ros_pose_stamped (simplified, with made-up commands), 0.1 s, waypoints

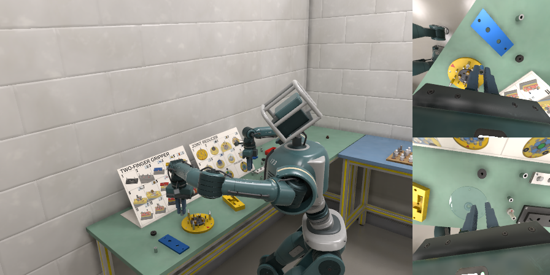R 275 -380 114, 0 0 -100, -19 -98 0, 18. L 512 149 128, 0 0 -100, 100 -1 0, 12. Base. Camera 63 1309 861, 25 -92 -31, -97 -24 -6
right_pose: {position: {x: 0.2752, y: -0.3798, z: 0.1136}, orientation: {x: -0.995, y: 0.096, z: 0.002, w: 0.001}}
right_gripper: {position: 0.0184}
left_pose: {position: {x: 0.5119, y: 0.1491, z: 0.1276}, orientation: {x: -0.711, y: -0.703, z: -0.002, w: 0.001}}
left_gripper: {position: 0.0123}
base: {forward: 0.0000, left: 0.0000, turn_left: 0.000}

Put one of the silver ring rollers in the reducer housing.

right_pose: {position: {x: 0.2413, y: -0.4651, z: 0.1130}, orientation: {x: -0.995, y: 0.095, z: 0.001, w: -0.004}}
left_pose: {position: {x: 0.4969, y: 0.1144, z: 0.1194}, orientation: {x: -0.711, y: -0.703, z: 0.000, w: 0.000}}
left_gripper: {position: 0.0004}
base: {forward: 0.0001, left: 0.0000, turn_left: 0.000}
